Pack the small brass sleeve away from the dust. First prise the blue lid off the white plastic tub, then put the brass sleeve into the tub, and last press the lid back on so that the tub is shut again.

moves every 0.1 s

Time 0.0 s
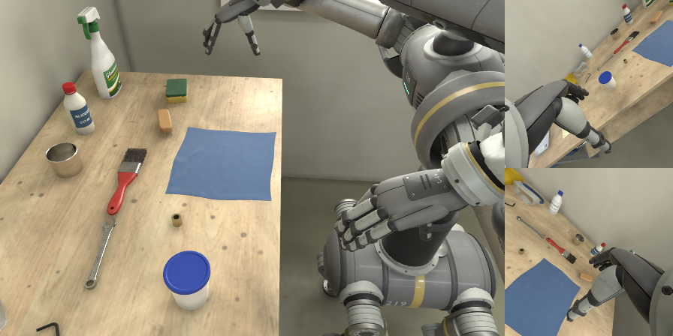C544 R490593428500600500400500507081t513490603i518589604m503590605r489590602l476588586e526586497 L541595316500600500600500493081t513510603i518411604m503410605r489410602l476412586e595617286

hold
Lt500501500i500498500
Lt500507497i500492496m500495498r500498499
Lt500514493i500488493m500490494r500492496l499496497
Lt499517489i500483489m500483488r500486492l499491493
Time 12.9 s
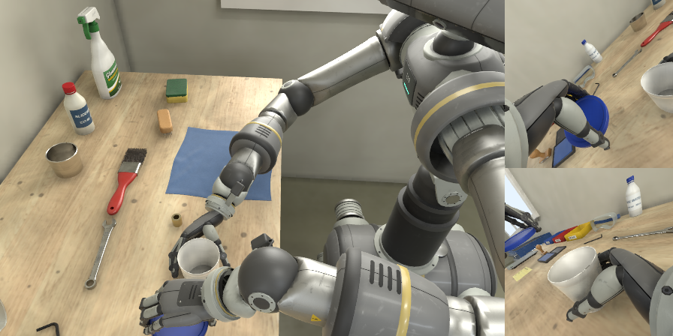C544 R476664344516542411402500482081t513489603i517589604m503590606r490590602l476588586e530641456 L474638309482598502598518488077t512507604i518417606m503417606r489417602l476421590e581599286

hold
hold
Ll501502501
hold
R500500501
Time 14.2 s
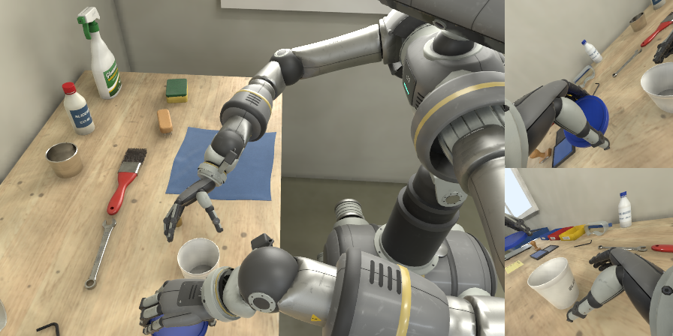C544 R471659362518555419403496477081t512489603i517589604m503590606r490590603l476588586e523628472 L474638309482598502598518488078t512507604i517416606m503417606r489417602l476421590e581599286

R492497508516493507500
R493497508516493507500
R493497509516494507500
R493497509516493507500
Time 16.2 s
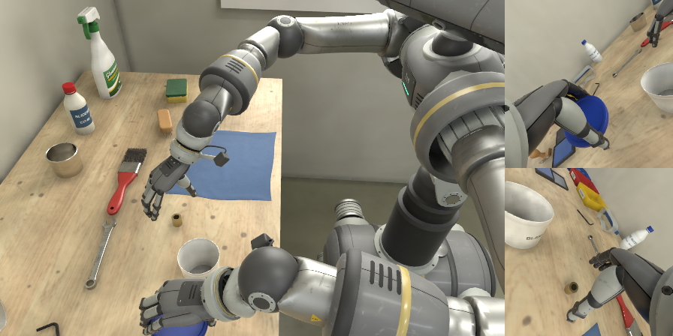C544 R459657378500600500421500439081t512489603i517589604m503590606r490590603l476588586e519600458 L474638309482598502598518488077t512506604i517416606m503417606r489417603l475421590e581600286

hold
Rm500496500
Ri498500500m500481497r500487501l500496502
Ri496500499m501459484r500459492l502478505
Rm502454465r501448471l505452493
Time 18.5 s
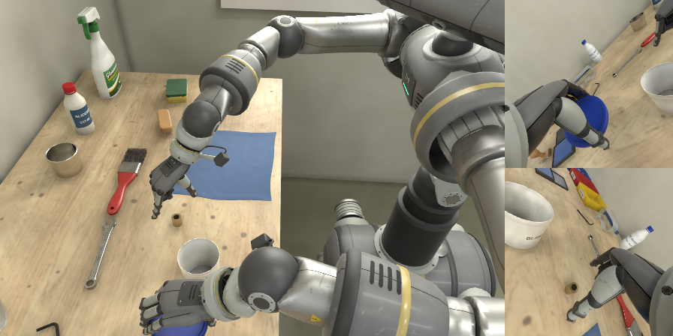C544 R459657378500600500421500439060t512489603i513586605m505536563r492533556l482533550e519600458 L474638309482598502598518488077t512507604i517416606m503417606r489417603l476421590e581600286

hold
hold
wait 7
R500504500t500506501i499498500
R499509500t500509502i499495501e501511500
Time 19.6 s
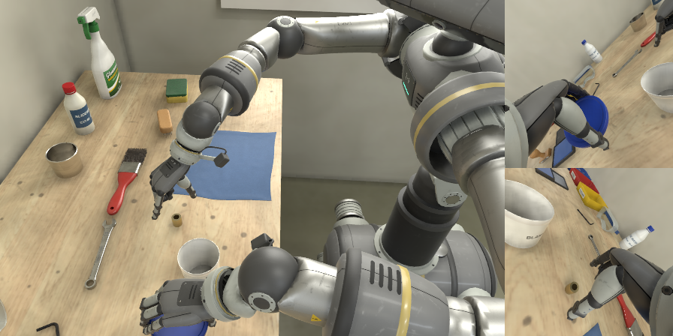C544 R459658378500600500421500439055t513492604i513584605m505536563r492533556l482533550e519600458 L474638309482598502598518488077t511507604i517417606m503417606r489417603l476421590e581600286

R499513500t500512501i500493500e501517500 Lt498466501r503510501
R500514500t500511500i500493499e501518500
R500512500t500511500i500494499e501516500
R499510500t500510500i500493500e501513500
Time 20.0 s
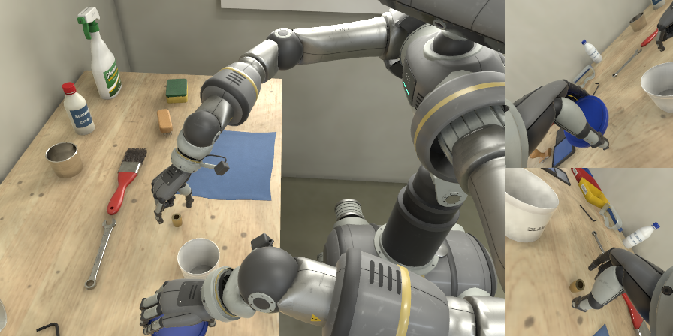C544 R458663378500600500421500439037t513506605i512574605m505536563r492533556l482533550e519608458 L474638309482598502598518488077t511506604i517417606m503417606r489417603l476421590e581599286

R499509500t500506500i500491500e501511500
R500509500t500504500i500490500e502510500
R500508500t500503500i500497500e502509500
R501507500t500503500i500497500e502509500
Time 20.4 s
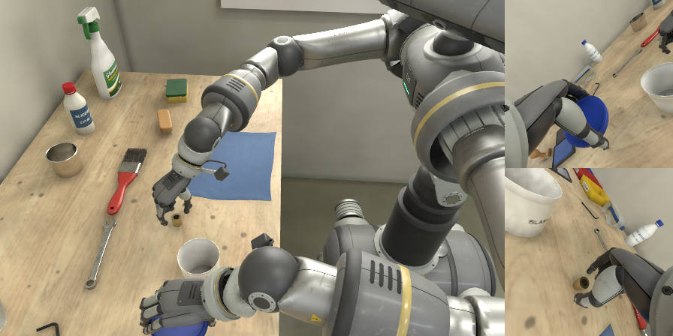C544 R458667378500600500421500439027t512512605i513566606m505536563r492533556l482533550e520612457 L474638309482598502598518488077t511506604i517417606m503417606r489417603l476421590e581599286

R500504500t500503500
Rt500503499i500494499
Rt501513498i502485497m500500498r500500498l500500498
Rt500501500i500499500m499500500r500501500l501500500
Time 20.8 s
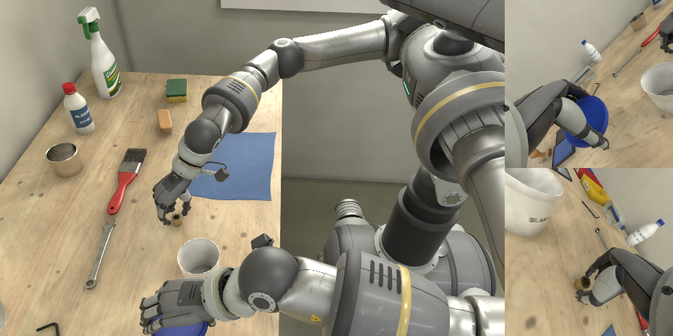C544 R458668378500600500421500439014t513520604i514556604m505536561r492533555l482533549e520614457 L474638309482598502598518488077t511506604i517417606m503417606r489417603l476421590e581599286

Ri500502501m500500501
Rt500499501i499502501m500500501r500500501l500500501 Lt499466501m500517499l500502501
Rt500504500i500496500
Rt500505500
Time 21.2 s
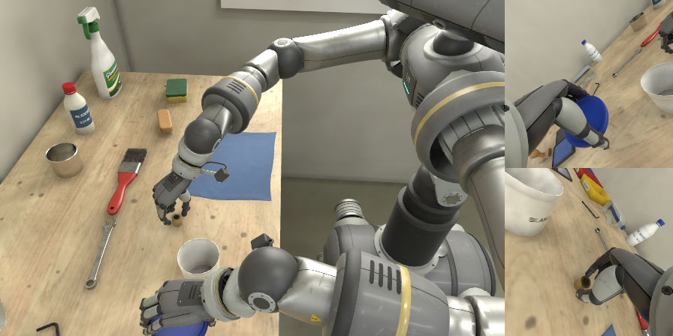C544 R458668378500600500421500439015t513520604i513557605m505536562r492534556l482533550e520614457 L474638309482598502598518488077t512506604i517416606m503417606r489417603l475421590e581599286

Rt500505500i500496500
Rt500504500i500496500
Rt500504500i500496500
Rt500499500 Li499512501l502503501
Rt500505499i500495499m500500499r500500499l500500499
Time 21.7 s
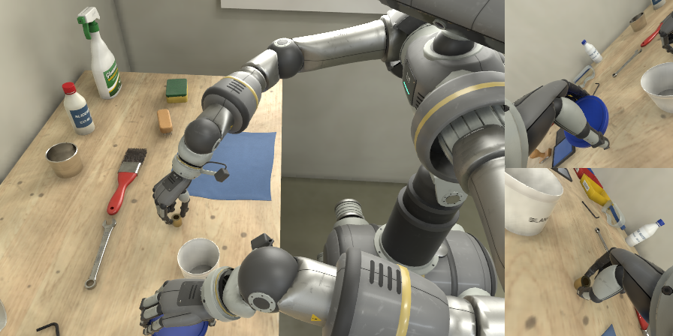C544 R458668378500600500421500439010t513523605i513554606m505536562r492534556l482533550e520614457 L474638309482598502598518488077t512506604i517417606m503417606r489417603l475421590e581599286

Rt500511497i501490497m500500497r500500498l500500498
Rt501516495i502486495r500500497l501500498
Rm500500497l501500498
Rt502515496i503486495m500500497r500500498l501500498
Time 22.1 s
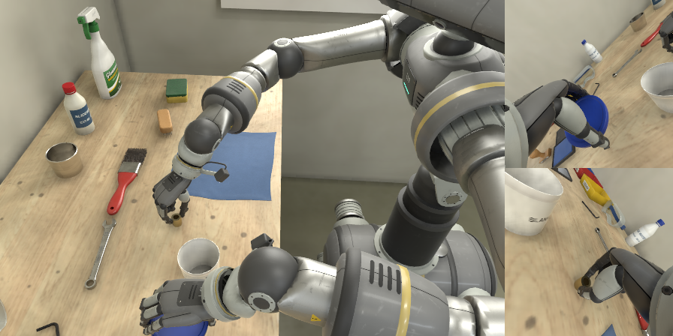C544 R458668378500600500421500439008t512524604i513553605m505537559r492534553l483533548e520614457 L474638309482598502598518488076t512506604i518418605m503417606r489417603l476421590e581599286

Rr500500498
Rm500500497r500500498l500500498
R500499500i501486495r500500498l500500498
R500494500
